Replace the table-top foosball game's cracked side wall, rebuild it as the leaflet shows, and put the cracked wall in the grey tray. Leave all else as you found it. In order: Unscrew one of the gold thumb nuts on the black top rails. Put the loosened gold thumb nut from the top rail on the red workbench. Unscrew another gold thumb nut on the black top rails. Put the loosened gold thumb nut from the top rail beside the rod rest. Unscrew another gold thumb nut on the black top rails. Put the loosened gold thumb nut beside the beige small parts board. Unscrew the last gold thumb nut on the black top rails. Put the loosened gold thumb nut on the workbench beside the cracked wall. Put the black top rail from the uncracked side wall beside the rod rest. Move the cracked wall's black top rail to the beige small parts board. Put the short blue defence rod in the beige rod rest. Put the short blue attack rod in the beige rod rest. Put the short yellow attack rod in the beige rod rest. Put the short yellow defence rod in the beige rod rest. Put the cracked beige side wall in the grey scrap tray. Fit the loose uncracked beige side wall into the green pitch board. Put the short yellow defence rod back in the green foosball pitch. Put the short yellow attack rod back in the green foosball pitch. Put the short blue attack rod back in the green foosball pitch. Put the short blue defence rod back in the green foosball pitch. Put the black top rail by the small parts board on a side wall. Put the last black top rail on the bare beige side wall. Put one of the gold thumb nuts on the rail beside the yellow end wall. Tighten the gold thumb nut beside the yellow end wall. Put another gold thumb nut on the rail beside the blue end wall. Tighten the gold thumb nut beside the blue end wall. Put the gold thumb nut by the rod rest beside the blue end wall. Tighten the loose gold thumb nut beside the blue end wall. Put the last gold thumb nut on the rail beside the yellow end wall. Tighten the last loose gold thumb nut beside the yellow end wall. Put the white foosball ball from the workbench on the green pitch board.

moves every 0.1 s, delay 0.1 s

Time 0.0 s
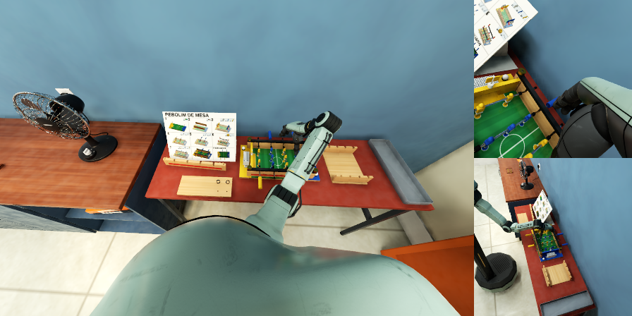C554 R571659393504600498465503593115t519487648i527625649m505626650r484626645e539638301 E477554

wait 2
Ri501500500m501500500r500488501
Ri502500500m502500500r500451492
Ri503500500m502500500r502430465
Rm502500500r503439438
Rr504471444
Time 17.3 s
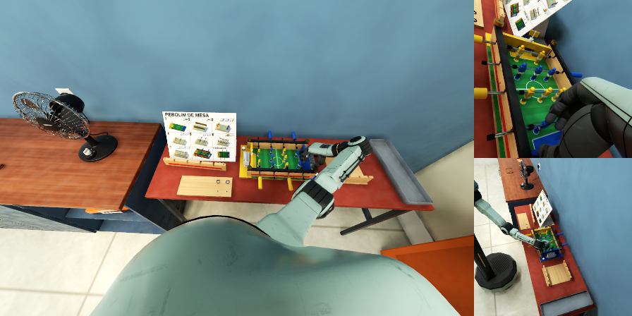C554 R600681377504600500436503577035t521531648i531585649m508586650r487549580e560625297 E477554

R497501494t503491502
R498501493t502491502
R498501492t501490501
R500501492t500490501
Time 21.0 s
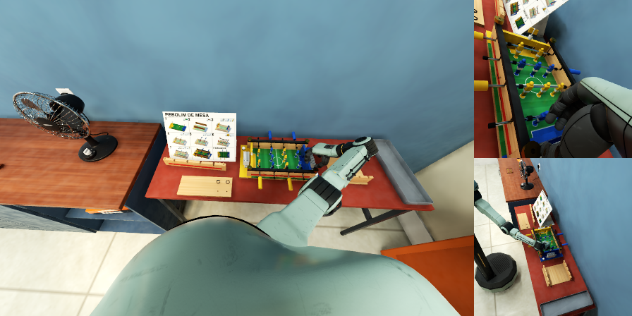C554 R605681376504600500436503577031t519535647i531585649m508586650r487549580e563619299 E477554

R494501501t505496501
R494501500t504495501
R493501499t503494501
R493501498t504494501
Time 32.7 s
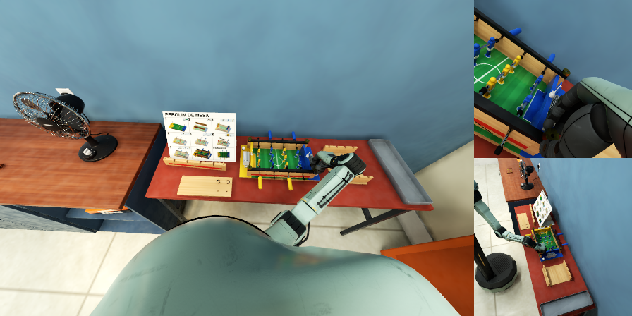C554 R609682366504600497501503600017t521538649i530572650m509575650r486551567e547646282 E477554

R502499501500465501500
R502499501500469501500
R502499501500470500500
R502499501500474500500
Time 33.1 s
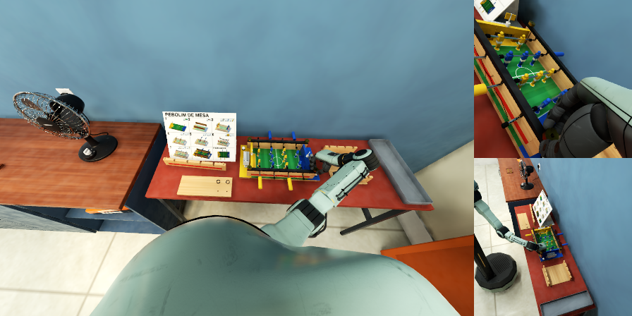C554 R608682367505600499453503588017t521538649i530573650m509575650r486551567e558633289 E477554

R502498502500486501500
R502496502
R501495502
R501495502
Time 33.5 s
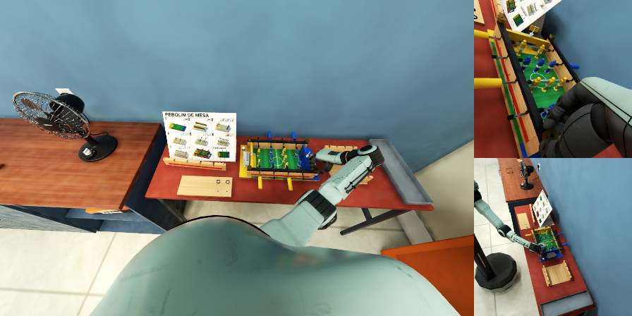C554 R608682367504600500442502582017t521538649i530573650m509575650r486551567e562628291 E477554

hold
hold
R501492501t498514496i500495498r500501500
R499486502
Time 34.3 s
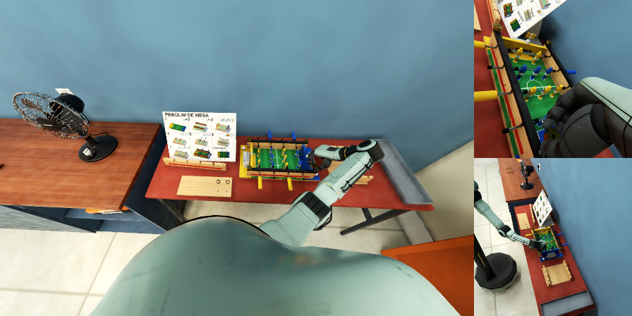C554 R600675369504600500444502583017t519538648i530572649m508576650r486552567e555634291 E477554

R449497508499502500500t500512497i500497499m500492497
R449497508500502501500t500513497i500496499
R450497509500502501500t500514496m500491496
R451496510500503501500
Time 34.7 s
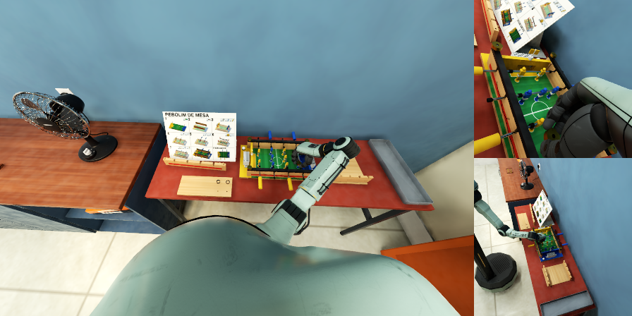C554 R578674373505600500446503584016t519539649i531572649m508576650r486552567e541646289 E477554

R450495510500503501500
R449494509500503501500
R448495509500504500500
R448497509500504500500
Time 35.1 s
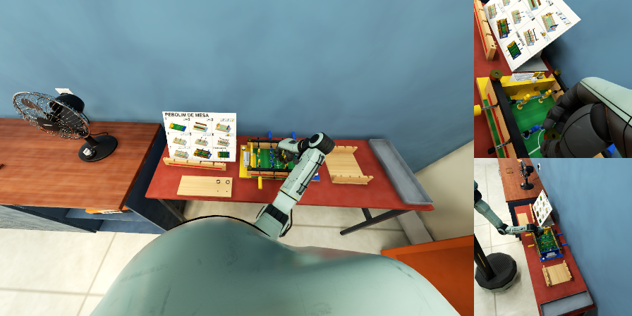C554 R555671377505600499451503587016t519539648i531572649m508576650r486552567e529653287 E477554

R449498509500504501500
R450499509500505501500
R450501508500505501500t501513496
R450502508500506501500
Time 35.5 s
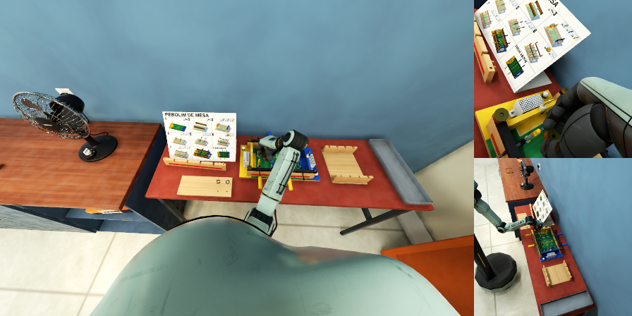C554 R533671380504600499458503591016t519539648i531572649m508576650r486552567e517657285 E477554

R449506507500507500500
R450511506501507500500
R453519503501507500500
R456526501500508500500
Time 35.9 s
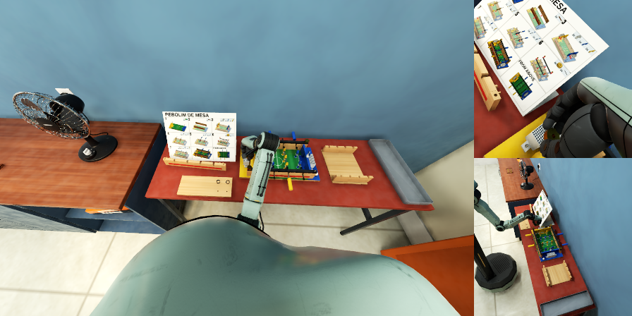C554 R514675383504600498467503594016t520539648i531572649m508576650r486552567e509660282 E477554

R463534499500507501500
R471539496501506501500
R478542494501505500500
R483542493501504500500
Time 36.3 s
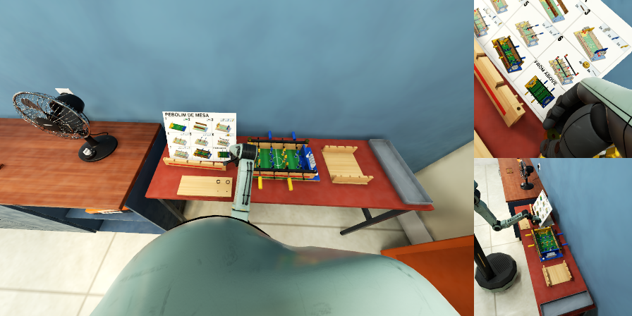C554 R498693381504600498478503597016t520539648i531572649m508576650r486552567e499665270 E477554

R491534495
R497524498501501500500
R500515500
R501509500t501510497m499493497
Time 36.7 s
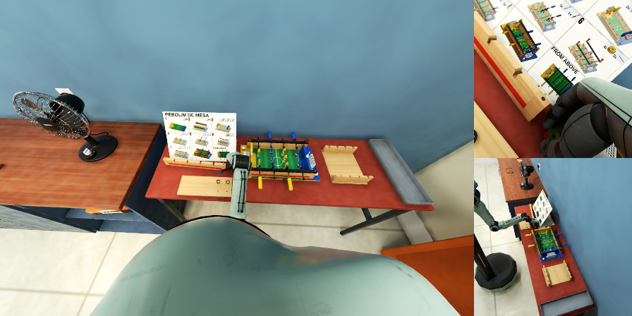C554 R495704380504600498480503598016t520539648i531572649m508576650r486552567e498666266 E477554

R501504500t500503499i500499499m500498499
Rt500499500i500501500m500501500
hold
Rt500499500i500501500
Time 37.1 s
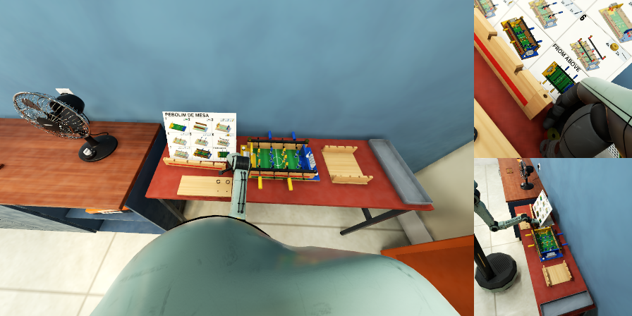C554 R496705380504600498480502598018t520538648i531573649m508578650r486552567e498666265 E477554

Rt500498500i500501500m500501500
Rt500496500i500503500m500503500
Rt499490500i500508500m500507499r500498503
Rt499486500i500511500m500510499r501497507
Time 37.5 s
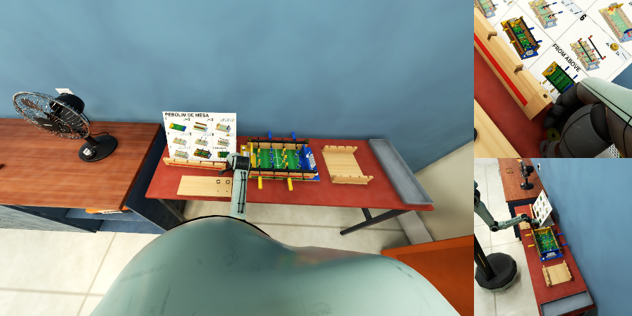C554 R495705380504600499480502598024t520536648i531577649m508581650r486551568e498666265 E477554

Rt499485501i500508501m500508500r501497508
Rt499488501m500502501r500498507
R500501499m500498501r500500505
R500495499i499501500m500497500r500500504
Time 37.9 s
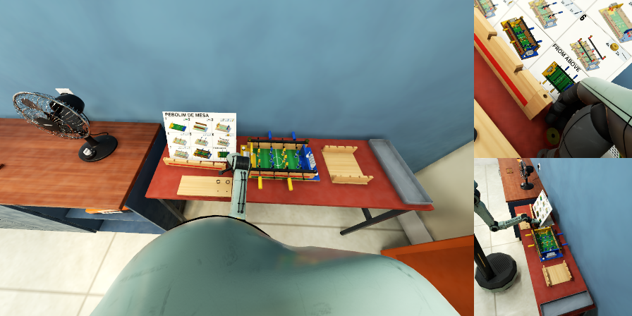C554 R495705380504600498480502598044t519523648i531585650m508587650r486548577e498666265 E477554

R500486499
R500476500t501505499i499499499m500498499
R500470500t501513498i500495499m500496498r500500498
R500461501t501504500i501500500m500501500r500500501
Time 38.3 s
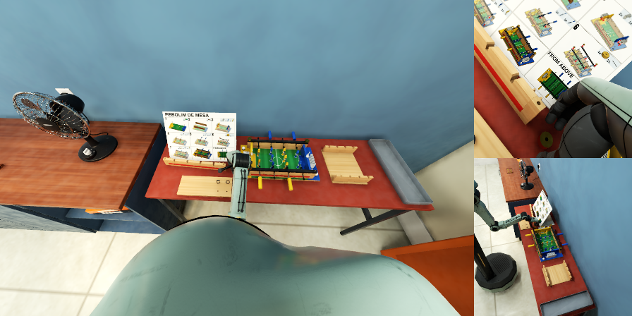C554 R495695380504600499480502598040t519525648i530584649m508584649r487548579e498666267 E477554

R500453501i500501500m500500501r500500501
R500449501t500498501i500503501m500502501
R499449500
R493453497499502500500
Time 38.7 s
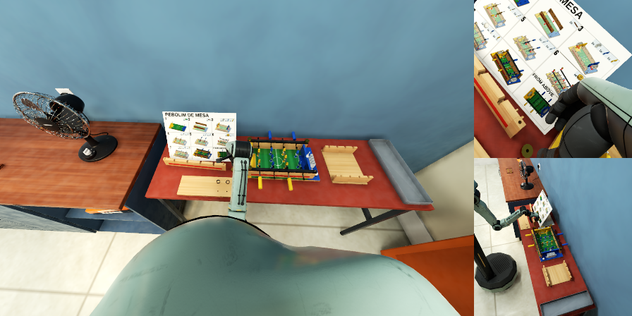C554 R495674380504600499480502598040t520526649i531585650m508585650r487548580e499663276 E477554

R487459494499504500500
R483470491499509500500
R480483490499514501500
R477493488499517501500
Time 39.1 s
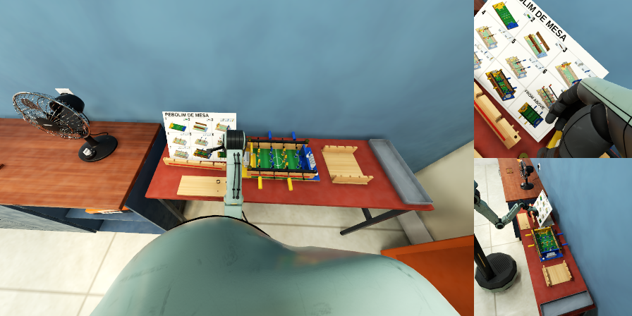C554 R489661376503600498494502600040t520527649i531585650m508585650r487548580e495662280 E477554

R474498487499518500500
R474500487500517499500
R476501488500517500500
R479502491500516500500
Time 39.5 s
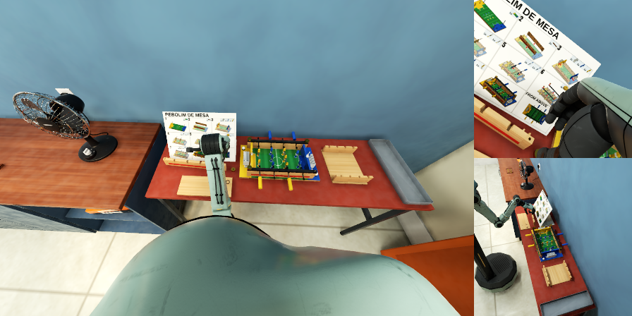C554 R478660370502600497521502598040t520527649i531585650m508585650r487548580e488663276 E477554

R482503493500514500500
R485506493499509500500
R486509492
R491507495
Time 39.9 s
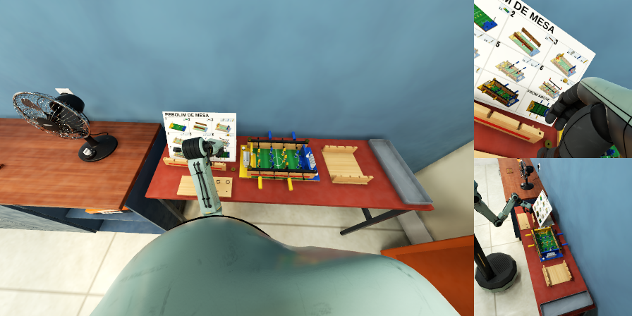C554 R471663366502600497535503594040t520527649i531585650m508585650r487548580e485663274 E477554

hold
R500500500
hold
R500500500
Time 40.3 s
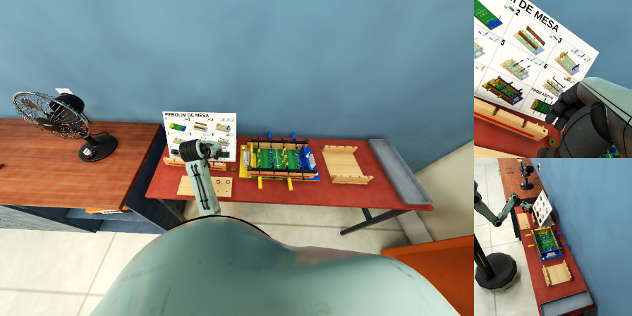C554 R470664366502600496535503594040t520527649i531585650m508585650r487548580e484664273 E477554

B500500498
B500500494
B500500489
B500500485
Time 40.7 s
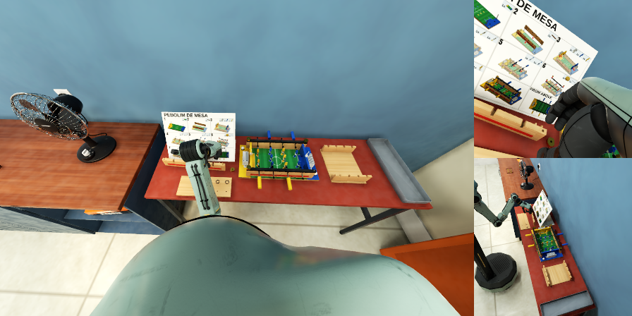C554 R471664366502600496535503594040t520527649i531585650m508585650r487548580e485664273 E477554

B500500481
B500500477
R501500500 B500500473
B500500468
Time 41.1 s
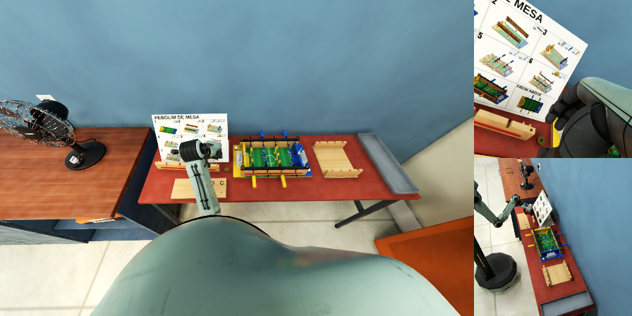C554 R471664366502600496535503594040t520527649i531585650m508585650r487548580e484664273 E477554

B500500464
B500500461
B500500458
B500500454
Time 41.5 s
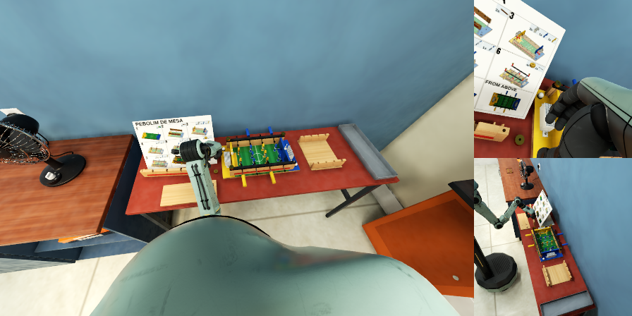C554 R471664366502600496535503594040t520527649i531585650m508585650r487548580e485664273 E477554

B500500450
B500500447
R501500500 B500500445
B500500443
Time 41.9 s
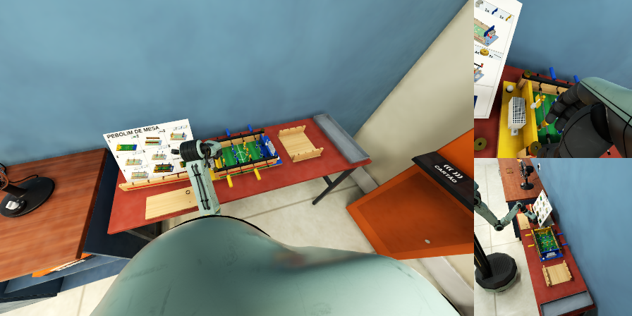C554 R471664366502600496535503594040t520527649i531585650m508585650r487548580e485664273 E477554

B500500440
B500500437
B500500435
B500500434
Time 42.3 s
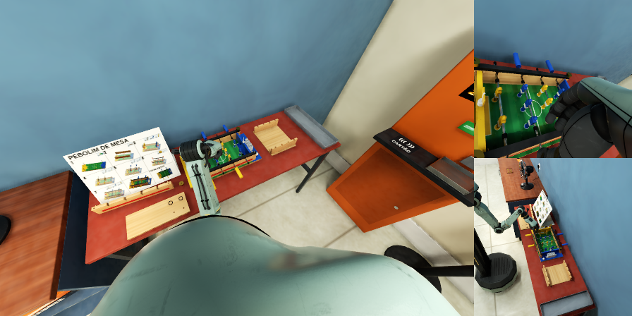C554 R471664366502600496535503594040t520527649i531585650m508585650r487548580e485664273 E477554

B500500433
B500500432
B500500430
B500500430
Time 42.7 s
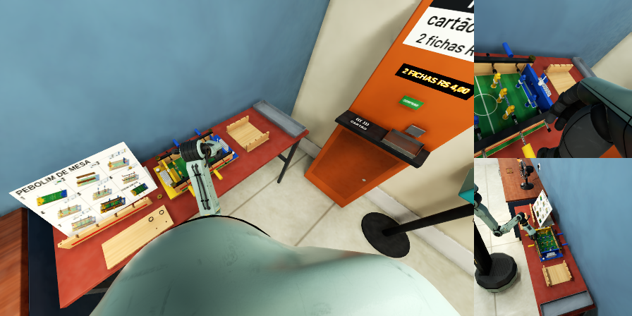C554 R471664366502600496535503594040t520527649i531585650m508585650r487548580e485664273 E477554

B500500429
B500500429
B500500430
B500500431
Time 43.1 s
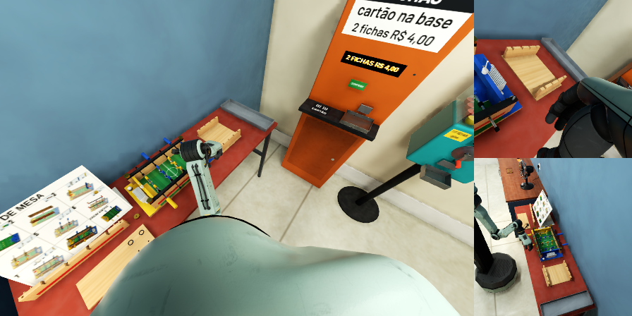C554 R471664366502600496535503594040t520527649i531585650m508585650r487548580e485664273 E477554

B500500431
B500500432
B500500434
B500500436
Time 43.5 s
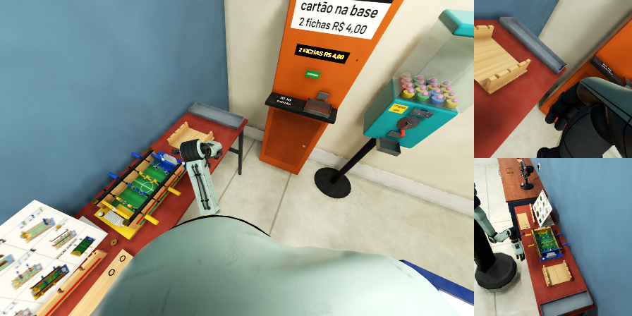C554 R471664366502600496535503594040t520527649i531585650m508585650r487548580e485664273 E477554

B500500437
B500500439
B500500441
B500500444
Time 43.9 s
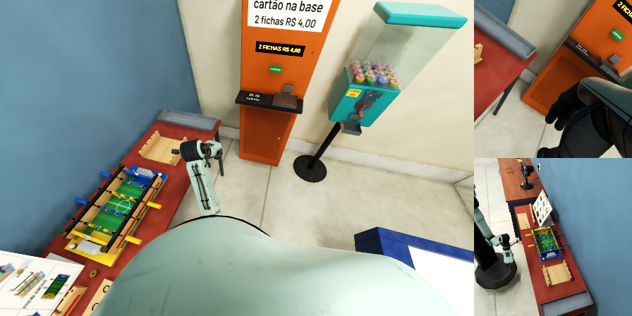C554 R471664366502600496535503594040t520527649i531585650m508585650r487548580e485664273 E477554

B500500447
B500500450
B500500453
B500500457
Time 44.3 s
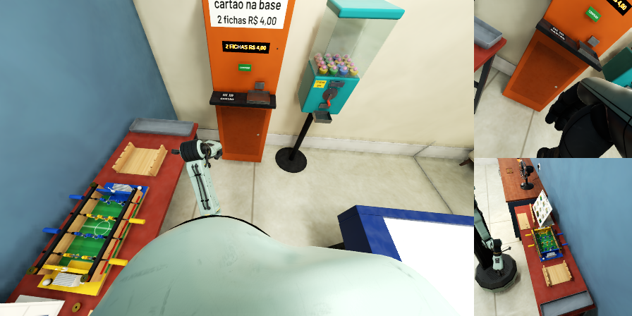C554 R471664366502600496535503594040t520527649i531585650m508585650r487548580e485664273 E477554

B500500460
B500500464
R499500500 B500500467
B500500471
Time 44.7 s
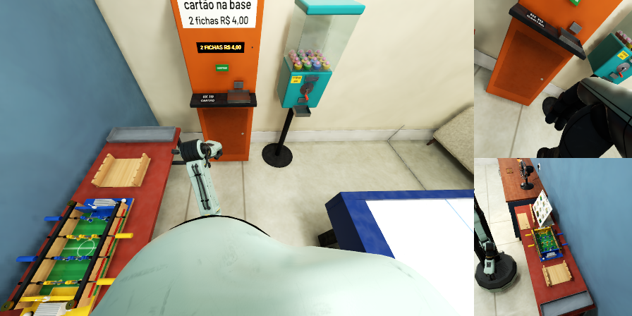C554 R471664366502600496535503594040t520527649i531585650m508585650r487548580e485664273 E477554

B500500476
B500500481
B500500484
R499499500 B500500488
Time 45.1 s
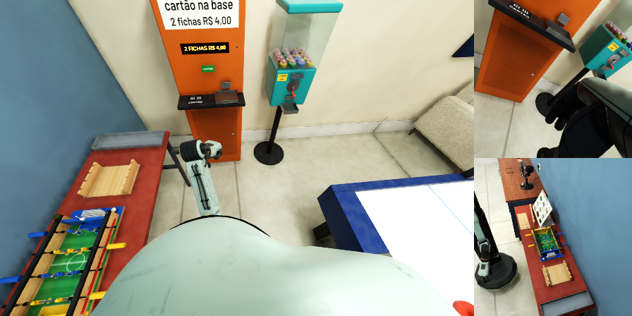C554 R471664366502600496535503594040t520527649i531585650m508585650r487548580e485664273 E477554

B500500493
hold
B505500500
B514500500
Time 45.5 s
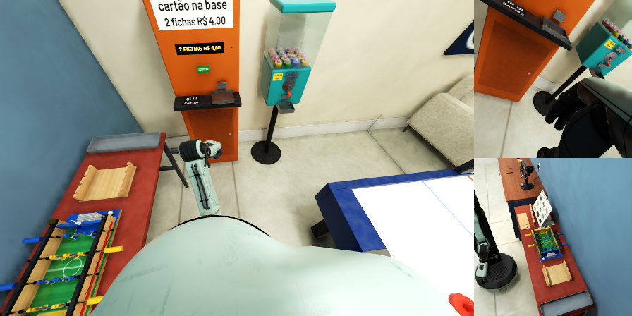C554 R470663366502600497535503594040t520527649i531585650m508585650r487548580e484664274 E477554

B524500500
B532500501
B540500501
B548500500
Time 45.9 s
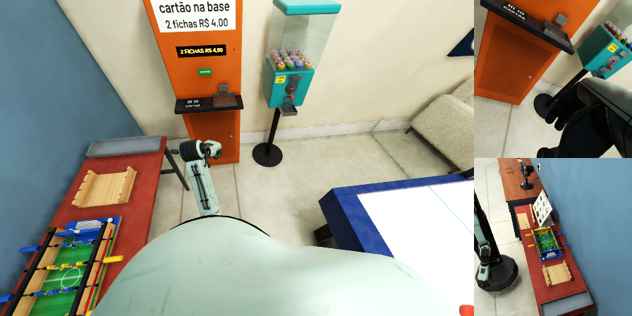C554 R470663366502600497535503594040t520527649i531585650m508585650r487548580e484664273 E477554

B553500500
B556500500
B558500500
B560500500
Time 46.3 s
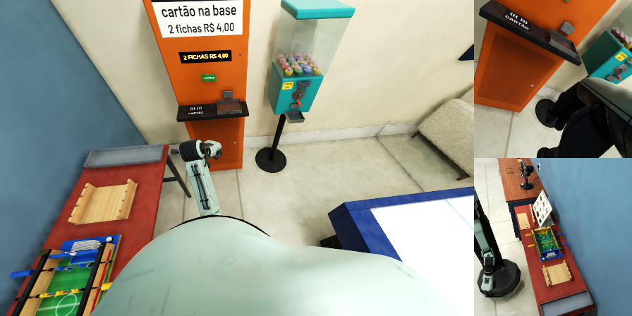C554 R471663366502600496535503594040t520527649i531585650m508585650r487548580e484664273 E477554

B558500501
B555500501
R500500499 B551500500
B545500500
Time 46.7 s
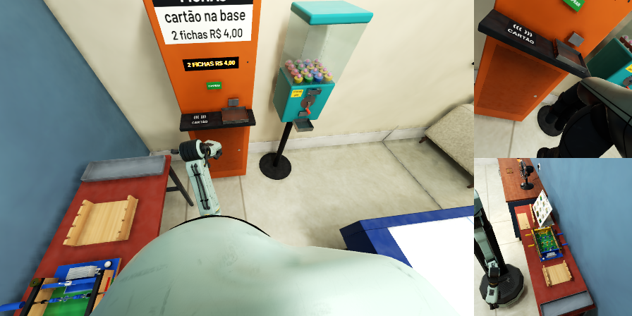C554 R471664366502600496535503594040t520527649i531585650m508585650r487548580e485664273 E477554

B538500500
B530500500
B521500500
B511500500
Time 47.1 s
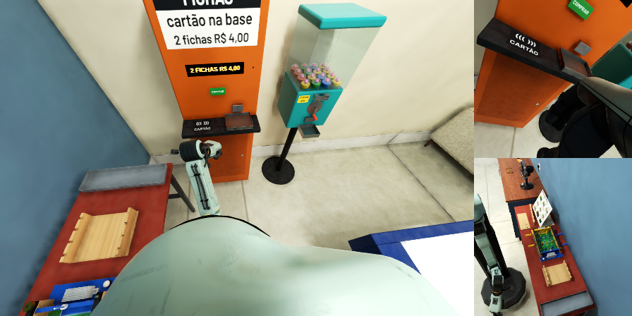C554 R471664365502600496535503594040t520527649i531585650m508585650r487548580e485664272 E477554

B503500501
B499500506
B499500512
B500500519
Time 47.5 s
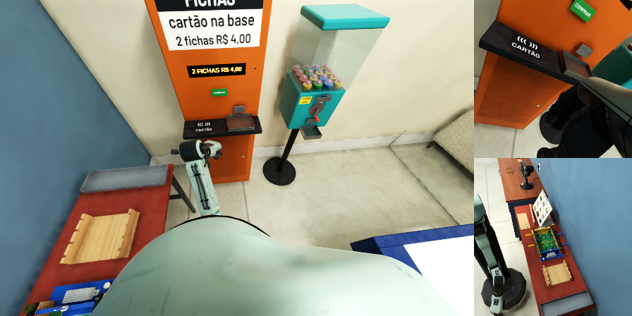C554 R470663366502600496535503594040t520527649i531585650m508585650r487548580e484664274 E477554

B500500525
B500500531
B500500536
R499499499 B500500541
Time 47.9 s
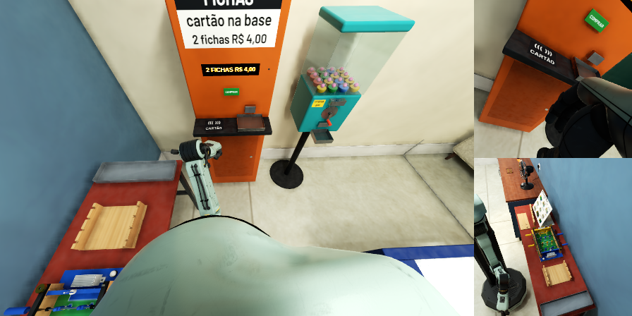C554 R470664366502600496535503594040t520527649i531585650m508585650r487548580e484664273 E477554

B500500546
B500500551
B500500555
B500500558
